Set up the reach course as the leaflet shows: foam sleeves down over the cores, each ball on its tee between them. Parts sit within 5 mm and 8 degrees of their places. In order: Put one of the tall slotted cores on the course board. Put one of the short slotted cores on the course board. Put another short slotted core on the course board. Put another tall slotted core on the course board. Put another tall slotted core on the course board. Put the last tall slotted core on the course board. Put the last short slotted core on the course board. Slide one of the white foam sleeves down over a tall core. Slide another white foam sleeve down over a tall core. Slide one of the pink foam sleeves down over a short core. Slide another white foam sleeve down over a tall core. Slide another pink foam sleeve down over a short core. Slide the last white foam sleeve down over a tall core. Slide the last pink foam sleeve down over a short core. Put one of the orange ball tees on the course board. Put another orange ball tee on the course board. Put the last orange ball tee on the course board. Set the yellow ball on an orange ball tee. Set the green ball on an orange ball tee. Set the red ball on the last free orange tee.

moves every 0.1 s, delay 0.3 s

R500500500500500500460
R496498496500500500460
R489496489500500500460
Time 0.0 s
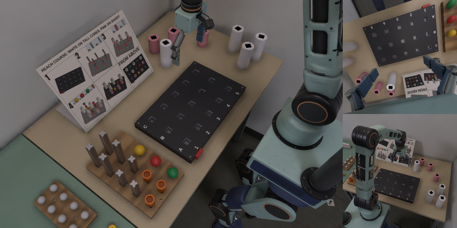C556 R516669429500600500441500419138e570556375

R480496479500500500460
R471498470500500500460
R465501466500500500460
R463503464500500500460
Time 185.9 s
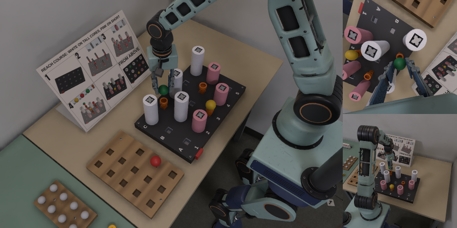C556 R494700410500600499401500483038e548567380

hold
hold
hold
R500504499
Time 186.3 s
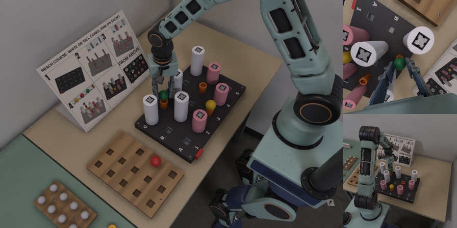C556 R494704410499600500401499483038e546569381

R500507499
R500509499
R500508500
R501506500
R500503500500500499515
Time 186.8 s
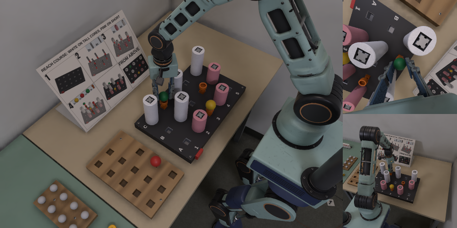C556 R494706409499600500401499483038e545570381

R500501500500500500512
R500501500500500500500
hold
R500498500
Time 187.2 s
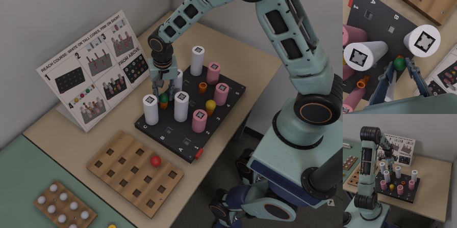C556 R494708409500600500401500483044e544571382

R500489500
R500477500
R500463500
R500454499
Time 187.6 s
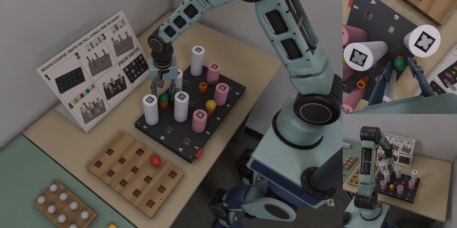C556 R494706409500600500401500483050e545570381

R500452493500499500500
R499456484500497500500
R497469469500495499500
R495486456500494499504
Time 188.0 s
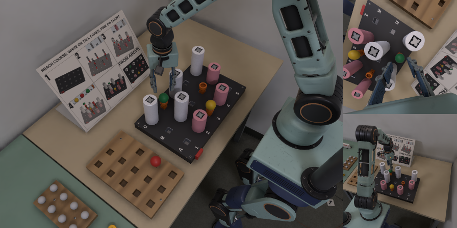C556 R494688408499600500402499483050e554562376

R495500449500494499500
R495509448499495500500
R495516450499495500500
R495520452500495500500
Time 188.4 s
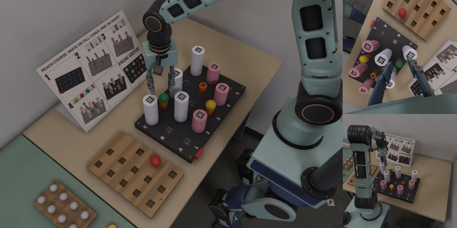C556 R492680391500600500403500474054e560558367

R495523453500495500500
R495526454499495500500
R495529455499495500500
R496530459500495500500e479512491
